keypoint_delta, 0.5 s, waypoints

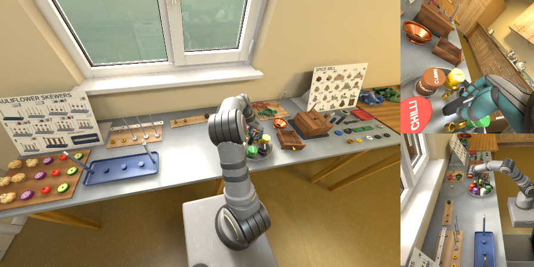R 286 550 461, 3 100 0, 84 -2 -54, 18, tips 11 22 105, 17 54 105, 3 52 106. Base. Camera 635, 0 75 66, 100 0 0

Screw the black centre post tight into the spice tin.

R502501503517500495476501496t506519494i500494498m500497499 B500500500
